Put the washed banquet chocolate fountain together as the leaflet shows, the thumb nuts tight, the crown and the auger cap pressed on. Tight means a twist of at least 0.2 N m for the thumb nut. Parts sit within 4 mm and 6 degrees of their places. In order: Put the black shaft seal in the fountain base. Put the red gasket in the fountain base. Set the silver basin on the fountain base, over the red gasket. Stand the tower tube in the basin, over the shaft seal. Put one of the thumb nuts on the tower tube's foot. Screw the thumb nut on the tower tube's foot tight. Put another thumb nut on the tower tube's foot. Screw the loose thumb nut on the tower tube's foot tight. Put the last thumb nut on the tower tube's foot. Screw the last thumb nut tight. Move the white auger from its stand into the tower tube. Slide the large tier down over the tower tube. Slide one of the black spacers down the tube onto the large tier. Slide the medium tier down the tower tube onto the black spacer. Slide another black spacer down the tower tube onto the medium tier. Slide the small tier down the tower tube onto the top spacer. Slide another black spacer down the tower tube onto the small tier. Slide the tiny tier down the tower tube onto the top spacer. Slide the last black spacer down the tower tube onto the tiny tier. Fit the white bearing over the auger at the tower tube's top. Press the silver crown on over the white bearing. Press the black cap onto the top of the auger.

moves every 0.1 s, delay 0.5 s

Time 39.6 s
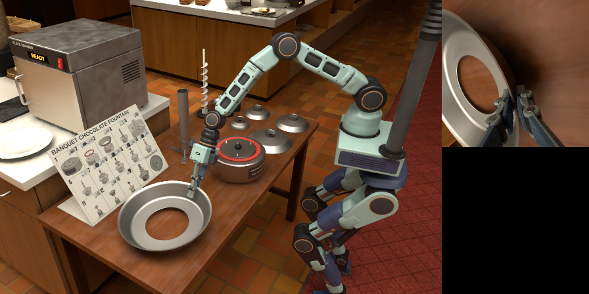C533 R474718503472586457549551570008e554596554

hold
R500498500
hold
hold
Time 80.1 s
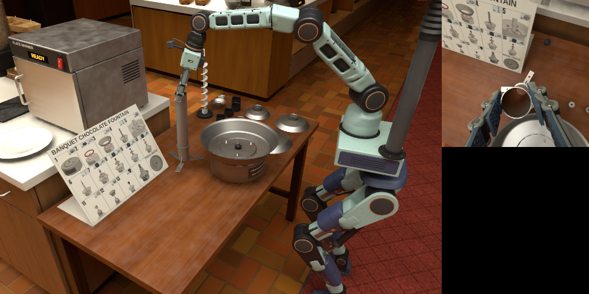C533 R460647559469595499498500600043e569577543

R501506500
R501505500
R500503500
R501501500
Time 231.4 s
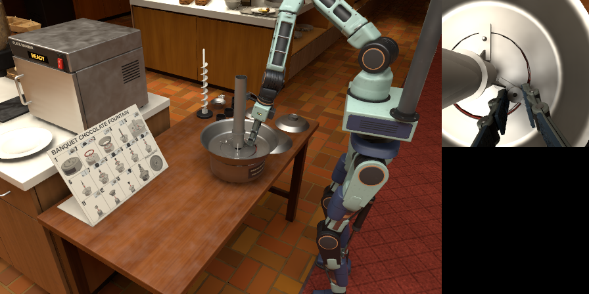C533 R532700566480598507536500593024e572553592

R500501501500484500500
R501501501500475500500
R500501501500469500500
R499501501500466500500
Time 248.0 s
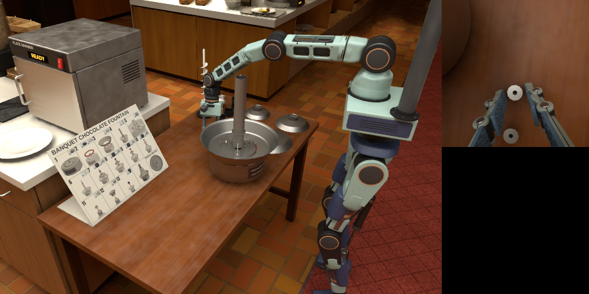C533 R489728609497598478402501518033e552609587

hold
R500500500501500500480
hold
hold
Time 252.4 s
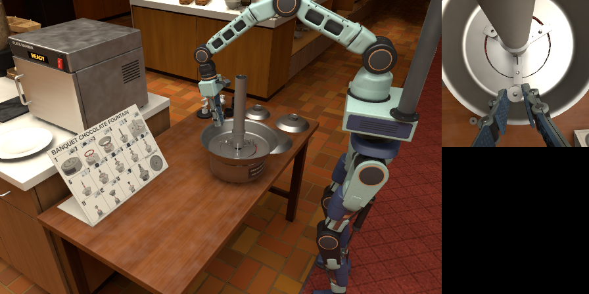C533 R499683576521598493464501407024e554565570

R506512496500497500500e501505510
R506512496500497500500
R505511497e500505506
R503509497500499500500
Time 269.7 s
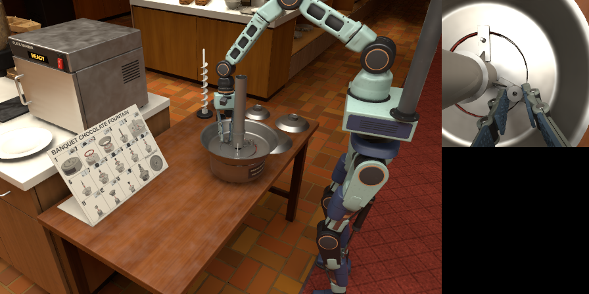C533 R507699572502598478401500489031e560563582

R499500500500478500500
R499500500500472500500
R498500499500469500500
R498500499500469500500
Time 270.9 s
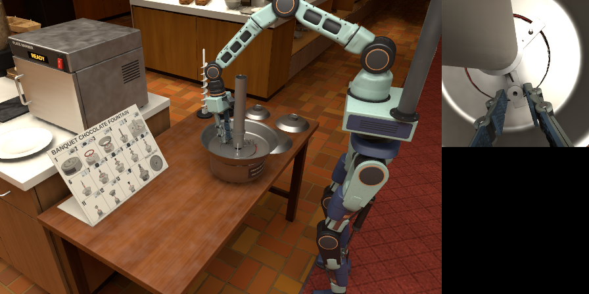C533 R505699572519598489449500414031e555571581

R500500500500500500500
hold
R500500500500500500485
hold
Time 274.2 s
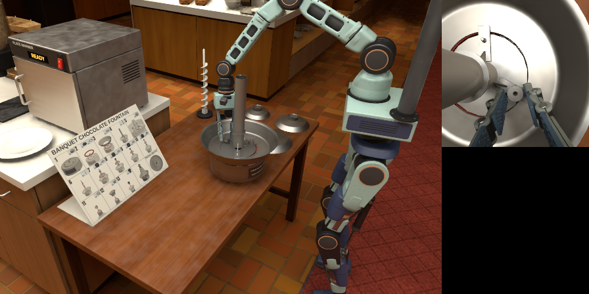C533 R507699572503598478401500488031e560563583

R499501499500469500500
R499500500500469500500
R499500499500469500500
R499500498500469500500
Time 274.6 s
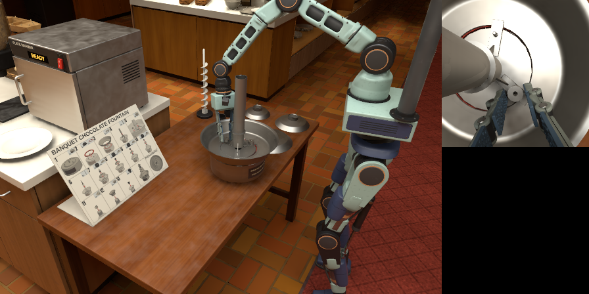C533 R506699572509598480409500458031e558566583

R499500498500470500500
R499500499500476500500
R500500499500482500500
R500500500501490500500
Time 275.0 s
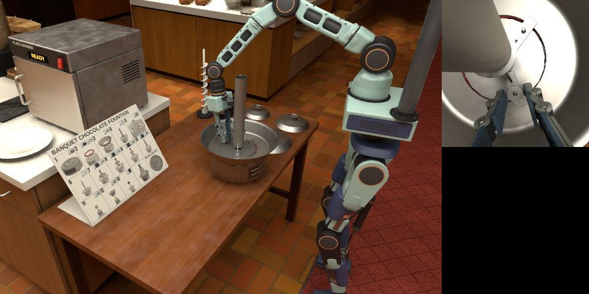C533 R505699572517598486439500421031e556571582

hold
hold
R500500500500500500485
hold
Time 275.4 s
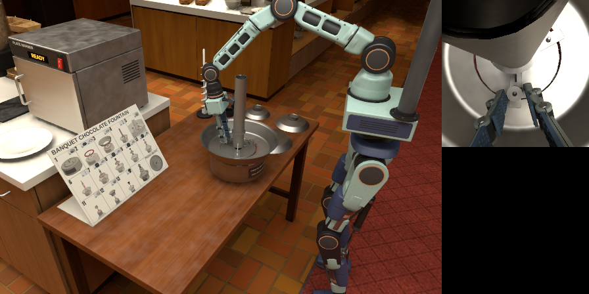C533 R505699572521597494472500404031e554573580

hold
hold
hold
hold
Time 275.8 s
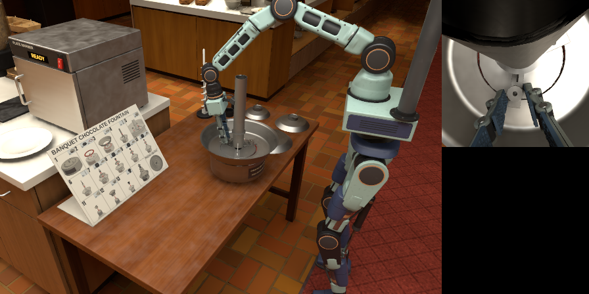C533 R505699572522598495475501403030e554572579

R500500501500508500500
R500500501500516500500
R500500501500523500500
R501500501500528500500
R501500501500530501500
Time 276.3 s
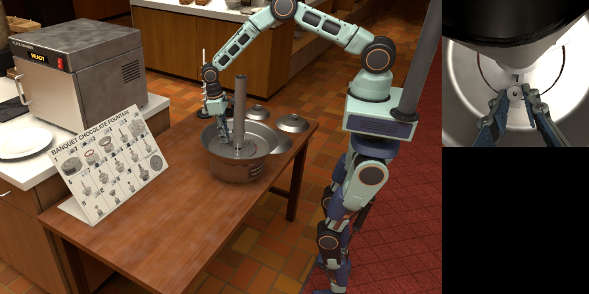C533 R505699572522598495475501403024e554572579

R501500501500531500500
R501500501500531500500e504491501
R501500501500531500500
R501500501500531499500
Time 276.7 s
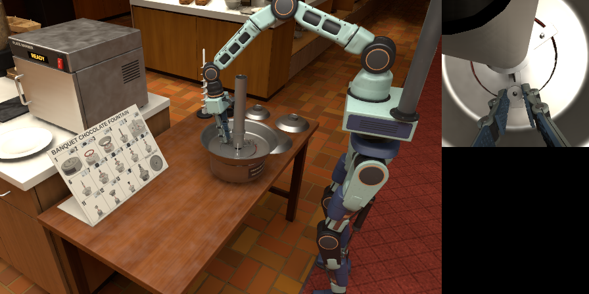C533 R505699572519598488445500416024e555571581

R501500501500530499500
R501500500500524500500
R501500500501518500500
R501500500501510499500
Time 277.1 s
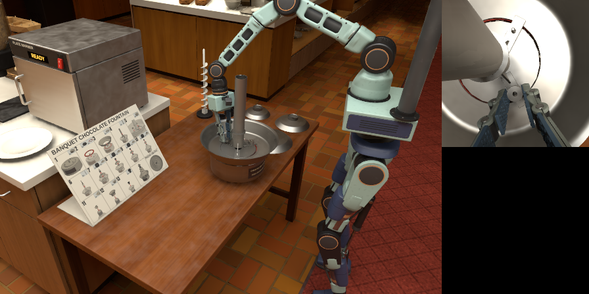C533 R506699572511598481413500451024e558567583

hold
hold
hold
hold
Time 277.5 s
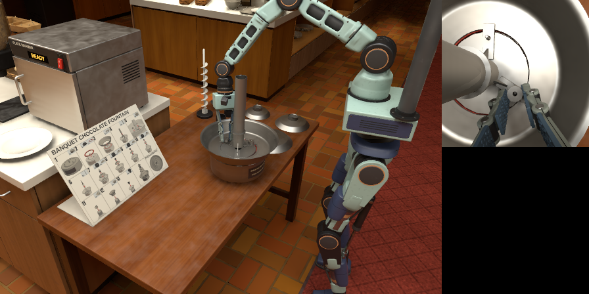C533 R507699572503598478401500486024e560564583

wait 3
R501500501500500500515
R501500501500500500507
hold
hold
R499500499500496500500
R499500499500489500500
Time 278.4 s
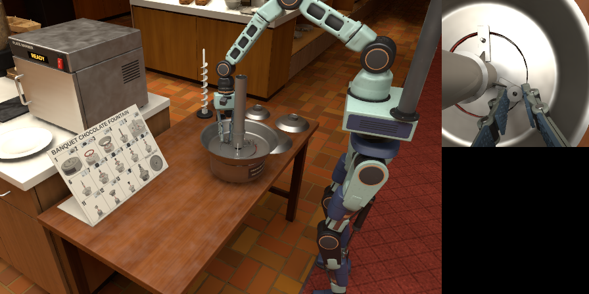C533 R507699572502598478401500489024e560563583

R499500500500481500500
R499500500500474500500
R498500499500470500500
R498500499500469500500
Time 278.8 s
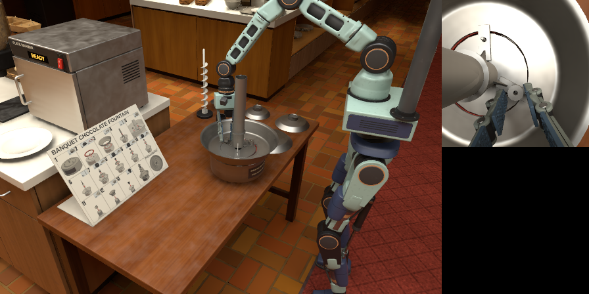C533 R507699572503598479401500489031e560563583

R498500499500469500500e493509494
R499500499500469500500
R499500498500469500500
R499500498500469500500
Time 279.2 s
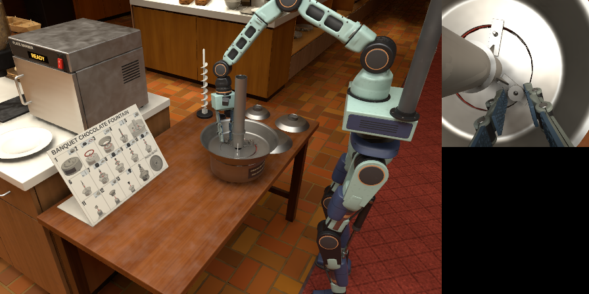C533 R506699572509598480409500458031e558567584

R500500499500473500500
R500500499500479500500
R500500499500486500500
R500500500501494500500
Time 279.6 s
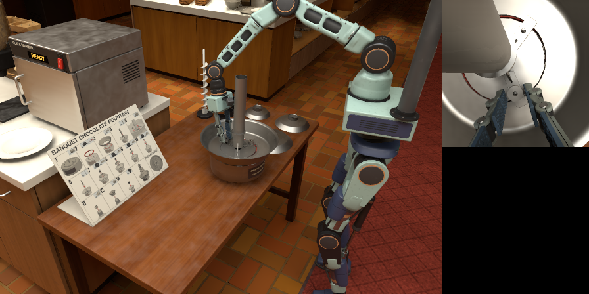C533 R505699572517598486439500421031e556571581

hold
R500500500500500500500
hold
hold
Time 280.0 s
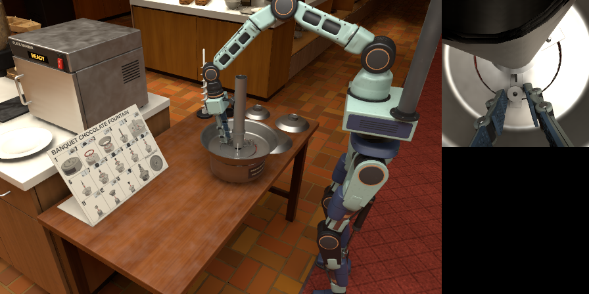C533 R505699571521598494472500404031e554572580

R500500500500500500485
hold
hold
hold
hold
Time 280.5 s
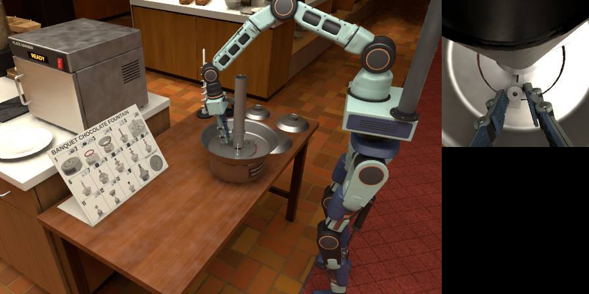C533 R505699572521598495475500403031e554572580

hold
R500500500500500500504
hold
hold
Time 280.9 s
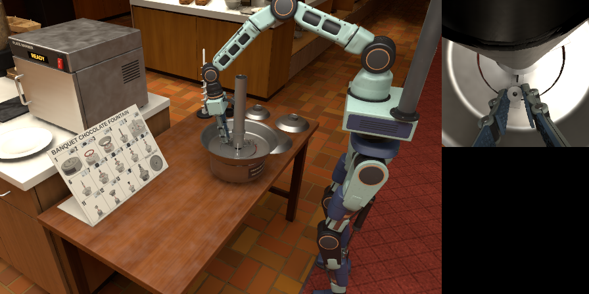C533 R505699572521598495475500403023e554572580

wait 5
R500500501500507500500
R500500501500516500500
R501500501500523500500
R501500501500528500500
R501500501500531500500
R502500501500531500500
R502500501500531499500
R502500501500531499500
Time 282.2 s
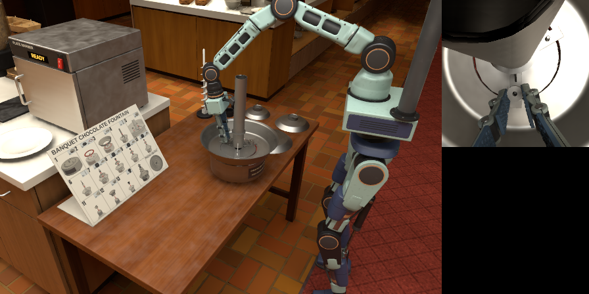C533 R505699572520598490455500411023e555571581

R502500501500531499500e504490497
R502500501500530499500
R502500500501524499500
R501500500501518499500
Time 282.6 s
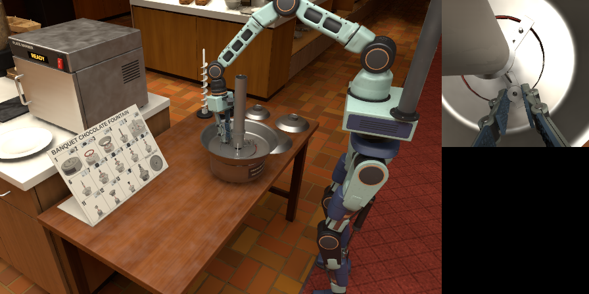C533 R506699572513598482419500441023e558568584

R501500501500510499500
hold
hold
R501500500500499500515
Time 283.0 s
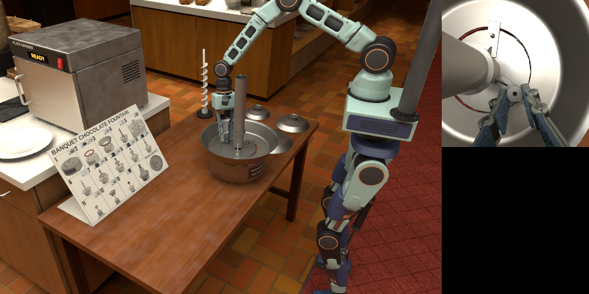C533 R507699572504598478402499480023e560564583

R501500500500499500508
hold
hold
R499500500501496500500
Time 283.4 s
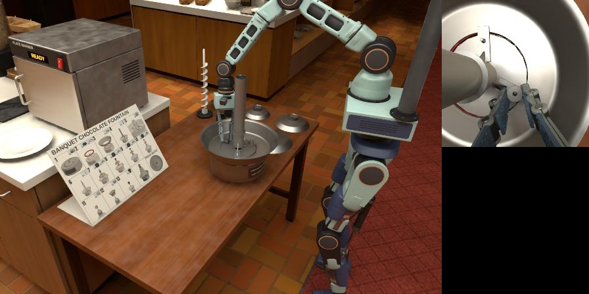C533 R507699572502597478401500489023e560563583

R499500500501489500500
R499500500500481500500
R499500500500475500500
R498500499500471500500
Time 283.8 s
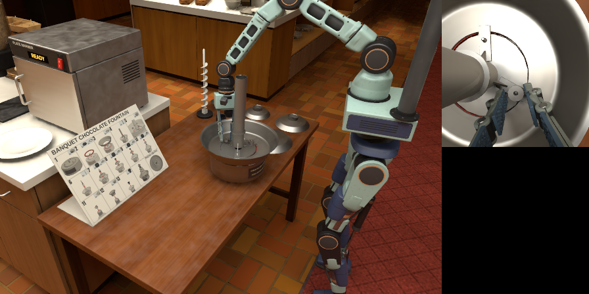C533 R507699572502597478401500489031e560563583

R498500498500469500500
R499500499500469500500
R499500499500469500500
R499500499500469500500
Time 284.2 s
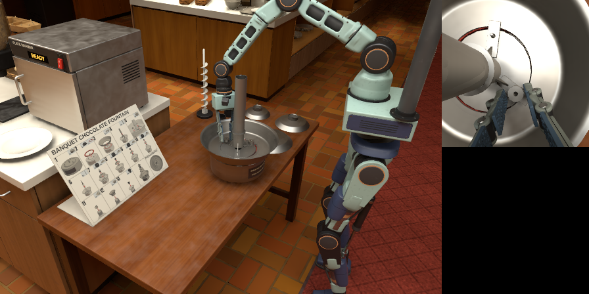C533 R507699572508598480407500463031e559566583

R499500499500469500500
R500500499500472500500
R499500498500478500500
R499500499501486500500
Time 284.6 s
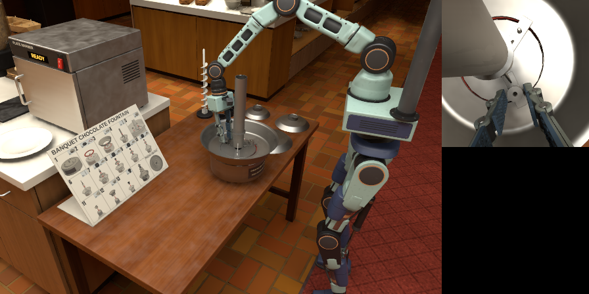C533 R506699572516598486434500425031e556570582

hold
R500500500500499500500
hold
hold
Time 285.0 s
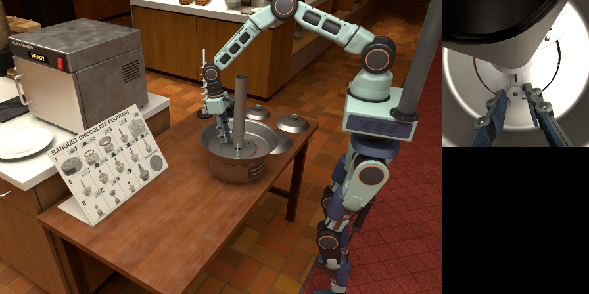C533 R505699572521598493470500405031e555572581

R500500500500501500485
hold
R500500500500500500500
hold
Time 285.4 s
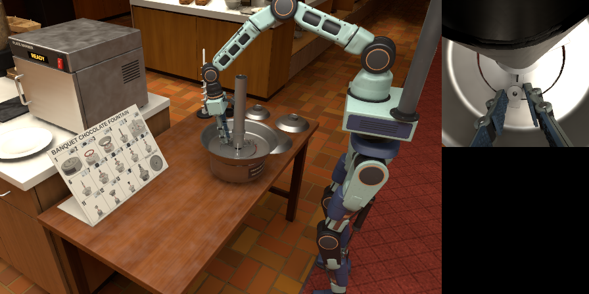C533 R505699572521598495475500403031e554573580

hold
hold
hold
hold
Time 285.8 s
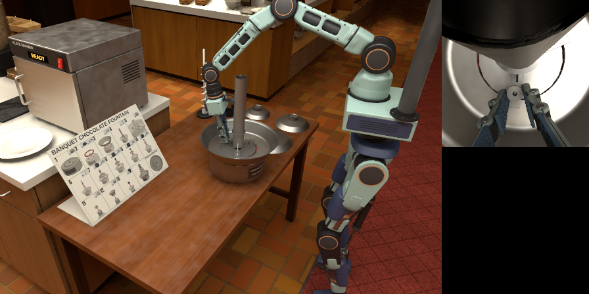C533 R505699572521598495475500403024e554573580

R500500500500507500500
R500500501500515500500
R501500501500523500500
R501500501500529500500e504494502
R501500501500531500500
R501500501500531500500
R502500501500530500500
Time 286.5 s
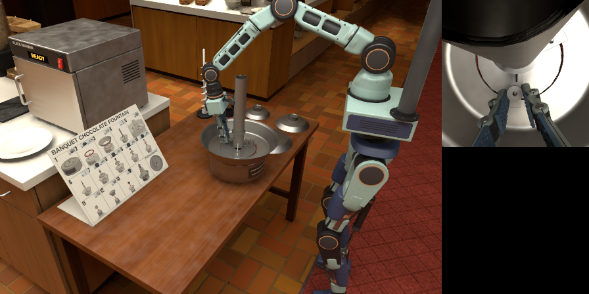C533 R505699572521598492464500407024e555572581

R502500501500530499500
R502500501500531499500
R502500500500530499500
R502500500500525499500
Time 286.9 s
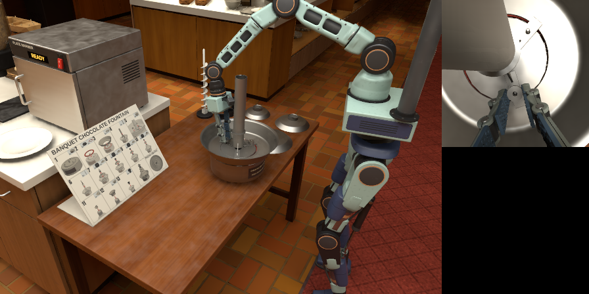C533 R506699572515598484427500432024e557569582

R501499500500518499500
R501499500500509499500
hold
hold
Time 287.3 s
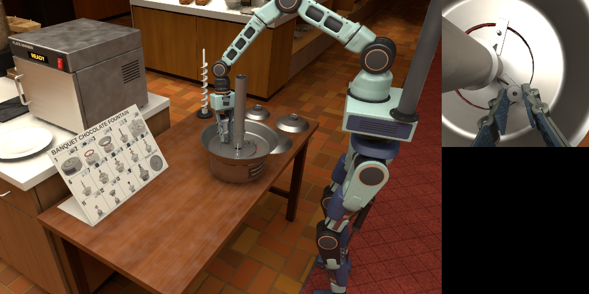C533 R506699572506598479404500472024e559565584

R501499500500500500515
R501500500500500500507
hold
hold
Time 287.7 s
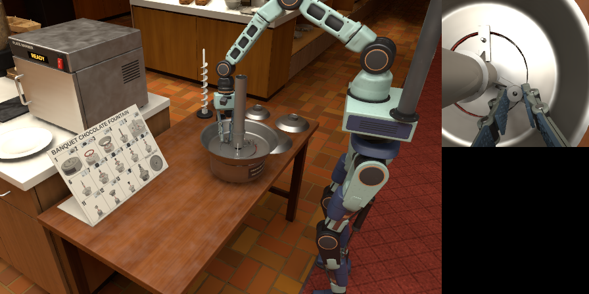C533 R507699572502597478401500489024e560564584

R499500500500499500500
R499500500500493500500
R499500500500485500500
R499500500500477500500
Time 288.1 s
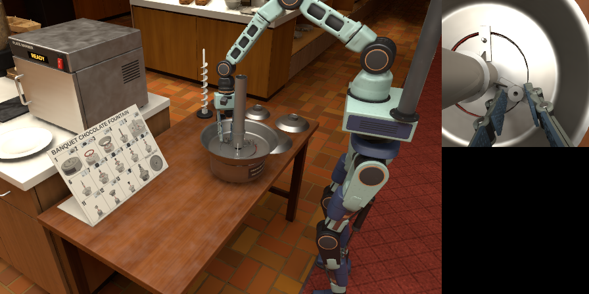C533 R507699572502597478401500489031e560564584

R499500500500472500500
R498500500501470500500e493509495
R498500499500469500500
R498500498500469500500
